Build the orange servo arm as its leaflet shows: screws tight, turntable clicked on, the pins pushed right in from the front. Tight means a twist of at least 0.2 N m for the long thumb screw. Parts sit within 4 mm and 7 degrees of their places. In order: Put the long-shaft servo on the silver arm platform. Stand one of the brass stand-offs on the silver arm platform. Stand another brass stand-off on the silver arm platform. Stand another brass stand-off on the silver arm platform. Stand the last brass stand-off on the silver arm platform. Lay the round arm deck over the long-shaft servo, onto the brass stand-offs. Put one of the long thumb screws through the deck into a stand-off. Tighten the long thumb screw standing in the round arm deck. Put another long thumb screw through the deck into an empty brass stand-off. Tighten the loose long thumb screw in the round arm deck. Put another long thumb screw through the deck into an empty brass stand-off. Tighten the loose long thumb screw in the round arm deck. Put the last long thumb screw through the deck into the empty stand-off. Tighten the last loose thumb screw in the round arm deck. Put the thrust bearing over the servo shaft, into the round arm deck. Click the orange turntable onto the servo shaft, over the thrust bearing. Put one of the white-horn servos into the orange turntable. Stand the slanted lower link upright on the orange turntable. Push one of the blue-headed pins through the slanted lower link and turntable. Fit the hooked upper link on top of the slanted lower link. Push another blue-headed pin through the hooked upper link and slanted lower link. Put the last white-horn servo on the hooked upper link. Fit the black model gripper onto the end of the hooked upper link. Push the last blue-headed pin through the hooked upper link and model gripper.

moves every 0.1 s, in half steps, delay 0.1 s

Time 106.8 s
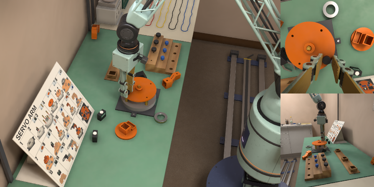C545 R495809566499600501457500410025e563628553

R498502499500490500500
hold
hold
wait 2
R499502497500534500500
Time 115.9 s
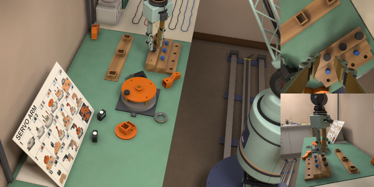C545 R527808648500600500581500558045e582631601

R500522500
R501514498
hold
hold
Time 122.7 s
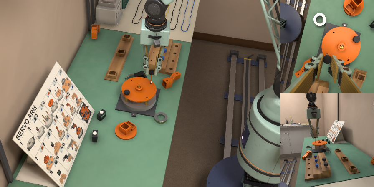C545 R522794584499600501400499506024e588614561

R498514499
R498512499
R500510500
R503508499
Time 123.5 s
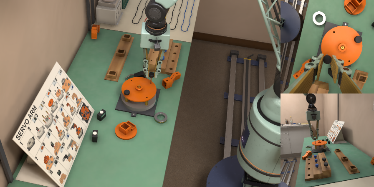C545 R522798583499600501400499506024e586615561

R498510499
R498522499
R500538500
R502542501
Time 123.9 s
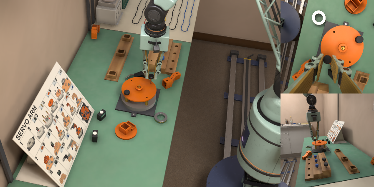C545 R522802583499600501400499506024e582618562

R502538501
R500526500
R501514498
R501508498
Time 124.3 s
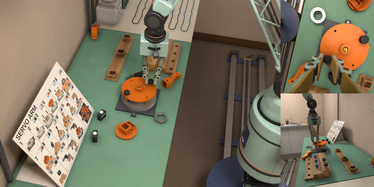C545 R522808584499600501400499506024e577621564

hold
hold
R499504497499532502500
R499504497499566502500
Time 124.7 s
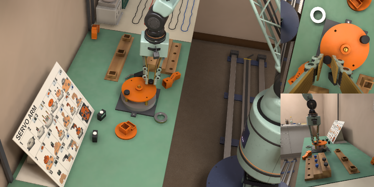C545 R522808584499600501401499516024e577621564

R499504497499580502500
R499504497499580502500
R498504499498580503500
R498504499498580503500
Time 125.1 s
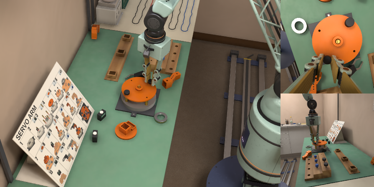C545 R522808583499600502427499569024e577621564

R498504499498580503500
R498504499500580500500
R498504499499580502500
R498504499499580502500
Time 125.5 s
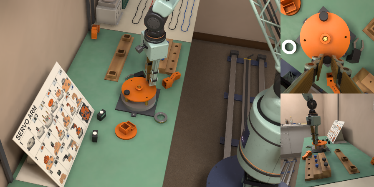C545 R522809583499600501479498598024e577621564

R498504499499580502500
R498504499499580502500
R498504499498580503500
R498504499499580502500
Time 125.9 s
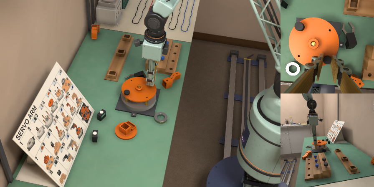C545 R522809583499600502539499592024e577621564

R498504499497580501500
R498504499496580502500
R498502499498580503500
R498502499499580502500
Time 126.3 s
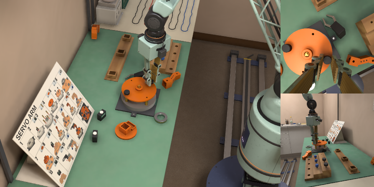C545 R522809583499600502584500554024e577621564

R498502499499580502500
R498502499496580502500
R498504499498580503500
R500504500498580503500
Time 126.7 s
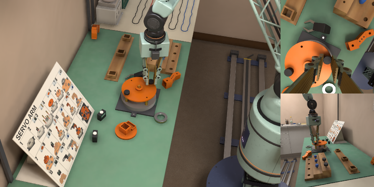C545 R522809584499600501600501496024e577621564

R500504500499580502500
R500504500499580502500
R501504498501580503500
R501504498499580502500
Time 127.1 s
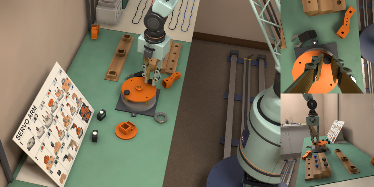C545 R522809584500600502580501440024e577621564

R501504498498580503500
R501502498498580503500
R501502498499580502500
R501502498500580500500
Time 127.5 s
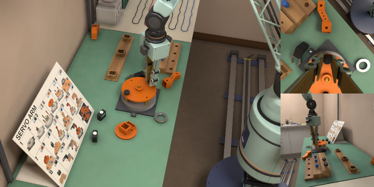C545 R522809584498600501532502405024e577621564

R501502498500574500515
R501502498498556499509
R501502498499536502500
R501502498499516502500
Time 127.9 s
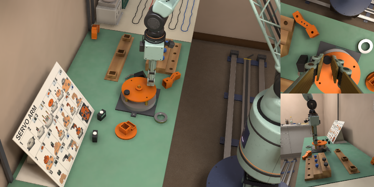C545 R522809584499600501490501401035e577621564

R501500498500504500500
hold
hold
hold
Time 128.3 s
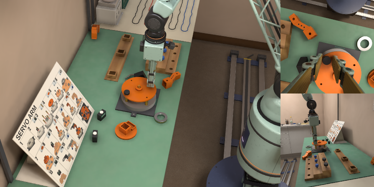C545 R522809584499600501488501401034e577621564

hold
R499500502500466500500
R499500502500432500500
R500500500501420498500
R500500500501420498500
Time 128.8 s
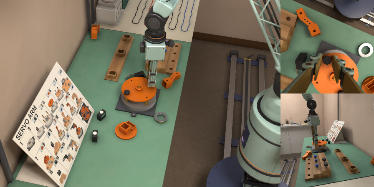C545 R522809584499600501521501402034e577621564

R500500500501420498500
R500500500501420498500
R501500498500420500500
R500500500500420500500
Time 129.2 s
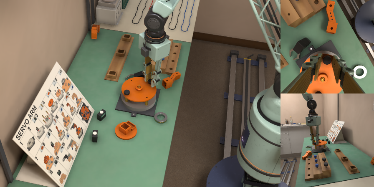C545 R522809584499600501573502432034e577621564

R500500500503420499500
R498500499503420499500
R498500499501420498500
R500500500501420498500
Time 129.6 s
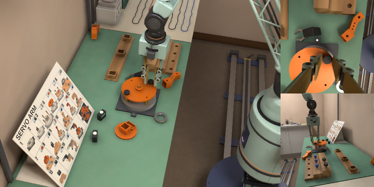C545 R522809583499600502599502487034e577621564

R500502500501420498500
R500500500500420500500
R500500500500420500500
R500500500501420498500
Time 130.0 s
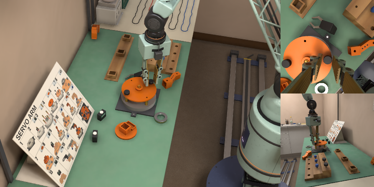C545 R521809583498600501588501547034e577621564

R500500500501420498500
R500500500501420498500
R500498500501420498500
R500500500501420498500
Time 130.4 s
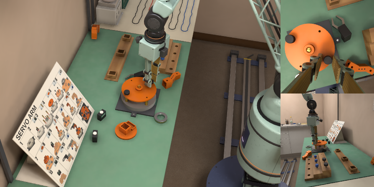C545 R522809583499600501545500589034e577621564

R500500500501420498500
R500500500500420500500
R500500500500420500500
R502500501503420499500
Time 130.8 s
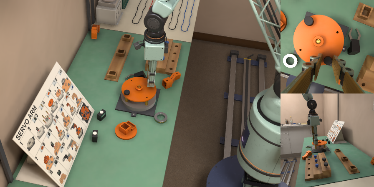C545 R522809583499600501485499599034e577621564

R500500500503420499500
R499500502501420498500
R501500503500422500500
R502500501500422500500
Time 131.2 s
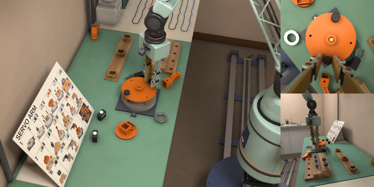C545 R522809583499600501431498572034e577621564

R502500501501420498500
R498500499501420498500
R498500499501420498500
R500498500503420499500
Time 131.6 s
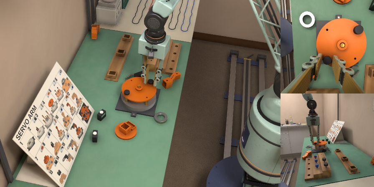C545 R522809583499600501402499519034e577621564

R499500502502420501500
R500500500500420500500
R499502502501420498500
R500500500501420498500
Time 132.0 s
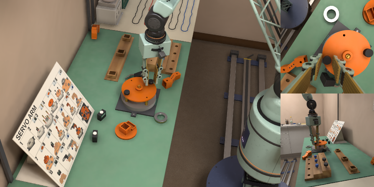C545 R522809584499600501409499459034e577621564

R500500500501420498481
R500500500500432500500
R501502498500454500500
R501502498500474500500
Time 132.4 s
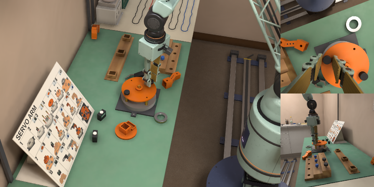C545 R522809584499600501444500417026e577621564

hold
hold
hold
hold
R499500497500536500500
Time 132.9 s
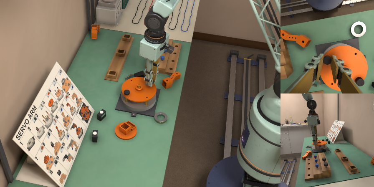C545 R522809584499600501450500413024e577621564

R499500497500570500500
R499500497499582502500
R499500497499582502500
R499500497499582502500
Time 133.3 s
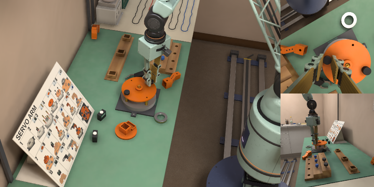C545 R522809584499600502416500446024e577621564

R499500497496582502500
R499500497496582502500
R499502497498584503500
R499502497499584502500
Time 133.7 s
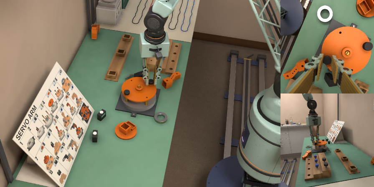C545 R522809584499600501400499505024e576621564

R499502497498582503500
R499502497498582503500
R499500497498584503500
R499500497499582502500
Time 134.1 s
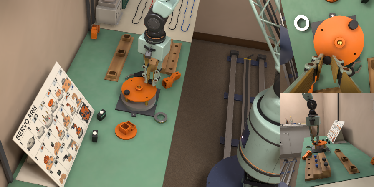C545 R522809583499600502421498562024e577621564

R498500499499582502500
R498500499499582502500
R498500499498584503500
R498500499498584503500
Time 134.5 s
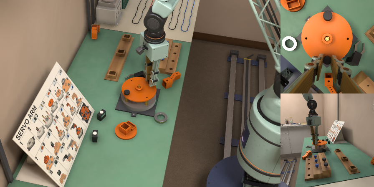C545 R522809583499600501471499596024e577621564

R498500499499582502500
R498500499499582502500
R498500499499582502500
R498500499499584502500
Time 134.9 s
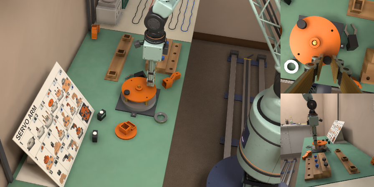C545 R522809583499600502532499595024e576621564

R500500500499582502500
R500500500498580503500
R500500500498580503500
R499500502496580502500
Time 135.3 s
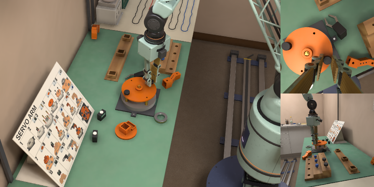C545 R522809583499600502581499558024e576621564

R499500502496580502500
R498500499498580503500
R498498499502582504500
R498498499501582503500
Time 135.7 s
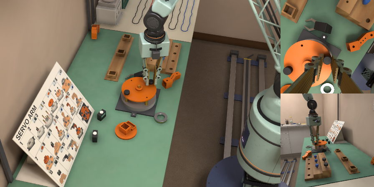C545 R522809584499600501600501501024e576621564

R498498499496580502500
R498498499495580504500
R500498500501580503500
R500498500502580501500
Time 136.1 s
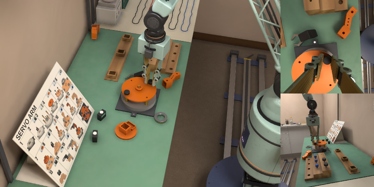C545 R522809584499600500582501442024e576621564

R499498497499580502500
R499498497498580503500
R499498497498582503500
R500498500499582502515
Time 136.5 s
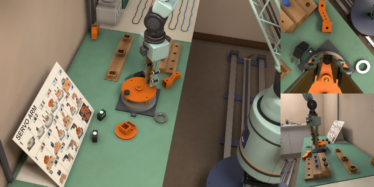C545 R522809584499600501534502406024e576621564

R500498500499568502508
R498498499499546502500
R500500500499526502500
hold
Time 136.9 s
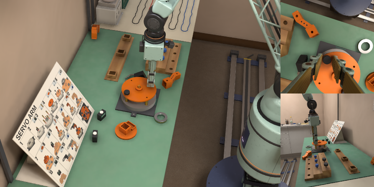C545 R522809584499600501490501401033e577621564

R500500500500502500500
R500500500
hold
hold
R500500500500494500500
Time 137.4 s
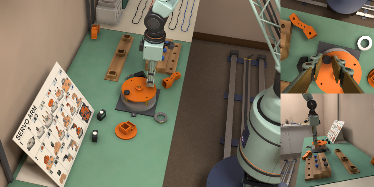C545 R522809584499600501488501401033e577621564

R500500500500466500500
R500500500500436500500
R500502500501420498500
R500502500501418498500
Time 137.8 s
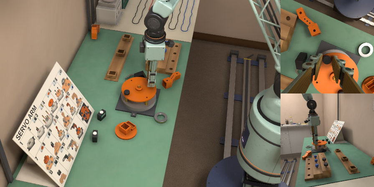C545 R522809584499600501521501402033e577621564

R500500500501420498500
R500498500502420501500
R501500498502420501500
R500500500501420498500
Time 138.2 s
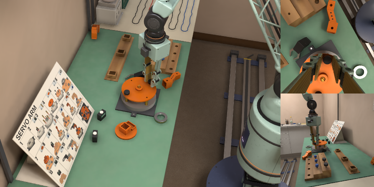C545 R522809584498600501574502433033e577621564

R500500500501420498500
R500500500501420498500
R500500500501420498500
R499500502501420498500
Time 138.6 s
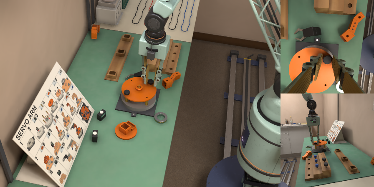C545 R522809583499600501599502488033e577621564

R499500502501420498500
R500500500501420498500
R501500498501420498500
R501498498500422500500
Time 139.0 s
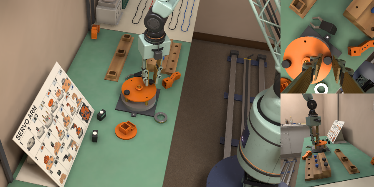C545 R521809583499600501588500547033e576621564

R500500500500422500500
R500500500501420498500
R500500500501420498500
R502500501503420499500
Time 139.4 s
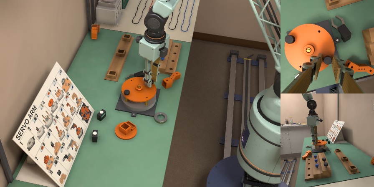C545 R522809583499600501545499589033e577621564

R502500501502420501500
R500500500500420500500
R499500502501420498500
R500502500501420498500
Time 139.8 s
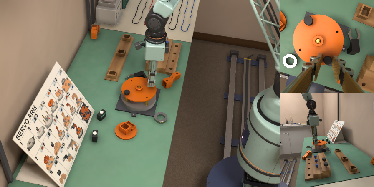C545 R522809583498600501485499599033e577621564

R501502498501420498500
R500500500501420498500
R500500500501420498500
R500500500502420501500
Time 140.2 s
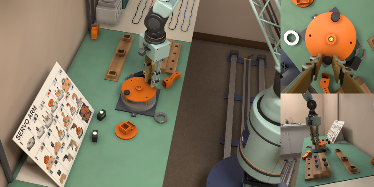C545 R522809583499600501431499572033e576621564

R500500500502420501500
R500498500501420498500
R500500500501420498500
R499500502501420498500
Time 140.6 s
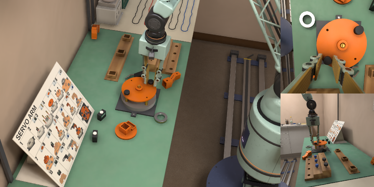C545 R522809583499600501402498519033e577621564

R500500500501420498500
R500500500501420498500
R500500500500420500500
R500500500500420500500
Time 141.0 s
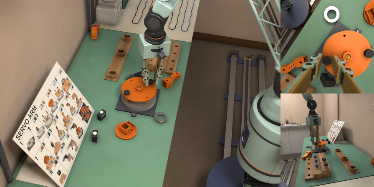C545 R522809583499600501409500458033e577621564

R499500502501422498481
R500500500503434499500
R502502501500452500500
R500502500500474500500
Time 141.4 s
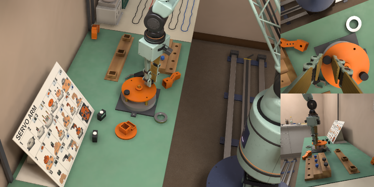C545 R522809584499600502444501417025e577621564

hold
hold
hold
hold
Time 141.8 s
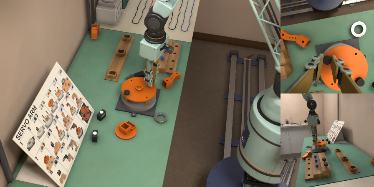C545 R522809584499600501450501413024e577621564

R500500500500534500500
R500500500499568502500
R500500500499580502500
R501500498499582502500
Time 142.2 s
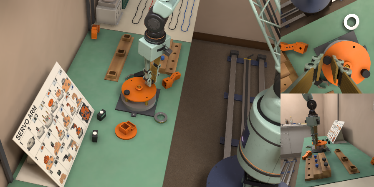C545 R522809584499600502420500440024e576621564

R501500498499582502500
R500500500496580502500
R500500500496580502500
R498500499498580503500
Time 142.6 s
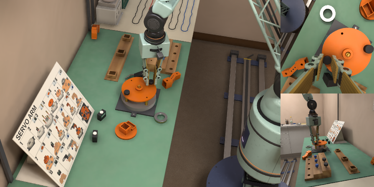C545 R522809584499600500400499498024e576621565

R498500499503580502500
R498500499501580503500
R498500499495580504500
R498500499495580504500
